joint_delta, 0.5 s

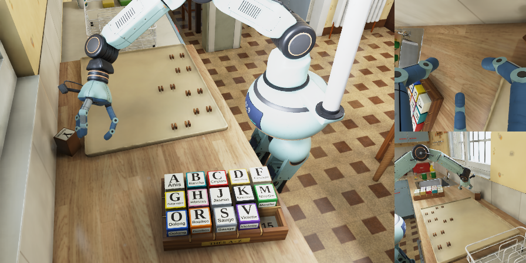R joints 3 48 75 65 54 68, 683 150 126, 29 72 -63, -24 -58 -78, 74, tips 0 -45 147, 39 22 146, -39 22 146. Torso joints 322. Base. Camera 575 886 764, -20 -70 -68, -96 27 0

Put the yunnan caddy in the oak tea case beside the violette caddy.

R547573381513437593501t500500500i500500500m500500500
